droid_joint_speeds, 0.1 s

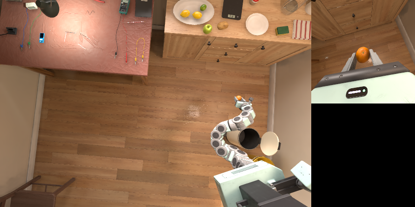R joints -58 5 -30 36 -61 -35 -52, 394 421 775, 26 42 -87, 89 -44 5, 46. Torso joints 237. Base. Camera -330 525 2251, 1 5 -100, 95 -31 0

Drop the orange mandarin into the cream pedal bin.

[0.24, -0.15, 0.05, 0.05, 0.14, 0.00, -0.29, 0.88, -0.001, 0.000, 0.000, 0.00]
